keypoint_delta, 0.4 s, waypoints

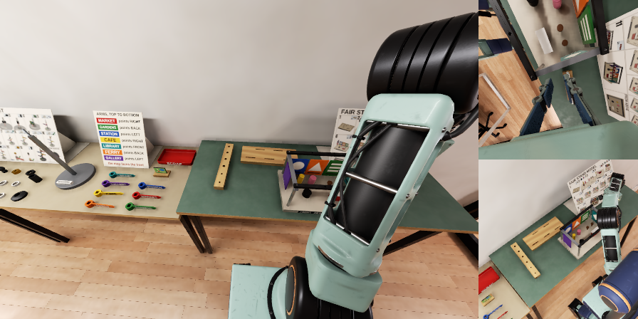R 514 433 356, -1 100 0, 16 1 99, 28. Base. Camera 617, 0 72 70, 100 0 0

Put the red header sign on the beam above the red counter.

R595597508500500504505498503 B500500500
